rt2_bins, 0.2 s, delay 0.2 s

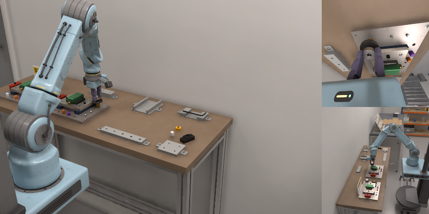R 544 149 66, 0 0 -100, -100 -8 0, 26. Base. Camera -611 -850 743, 78 45 -43, 50 -87 0

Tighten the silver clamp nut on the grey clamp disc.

0 130 132 128 128 129 46 255 128 128 128
